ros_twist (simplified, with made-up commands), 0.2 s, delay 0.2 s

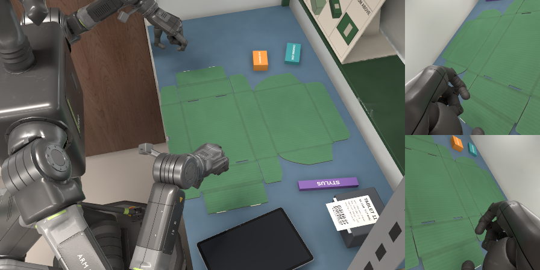R 356 -144 145, 10 8 -99, 72 68 13, 25, tips 16 19 107, 17 74 107, 6 44 74, -10 40 65, -21 39 59. L 341 335 150, 6 -6 -100, -84 54 -8, 26, tips 16 -17 109, 16 -74 107, 6 -43 74, -10 -40 65, -21 -39 59. Base. Camera 262 -725 1036, 9 62 -78, 98 -20 -4

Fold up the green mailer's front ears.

right_twist: {linear: {x: -0.021, y: 0.024, z: -0.193}, angular: {x: 0.00, y: 0.00, z: 0.22}}
right_gripper: {position: 0.028}
right_thumb: {thumb_x: 0.000, thumb_y: 0.000, thumb_z: 0.000}
right_index: {index_x: 0.000, index_y: 0.000, index_z: 0.000}
right_middle: {middle_x: 0.000, middle_y: 0.000, middle_z: 0.000}
right_ring: {ring_x: 0.000, ring_y: 0.000, ring_z: 0.000}
right_little: {little_x: 0.000, little_y: 0.000, little_z: 0.000}
left_twist: {linear: {x: -0.009, y: -0.018, z: -0.197}, angular: {x: -0.03, y: -0.07, z: -0.59}}
left_gripper: {position: 0.028}
left_thumb: {thumb_x: 0.000, thumb_y: 0.000, thumb_z: 0.000}
left_index: {index_x: 0.000, index_y: 0.000, index_z: 0.000}
left_middle: {middle_x: 0.000, middle_y: 0.000, middle_z: 0.000}
left_ring: {ring_x: 0.000, ring_y: 0.000, ring_z: 0.000}
left_little: {little_x: 0.000, little_y: 0.000, little_z: 0.000}
cmd_vel: {linear: {x: 0.000, y: 0.000}, angular: {z: 0.00}}
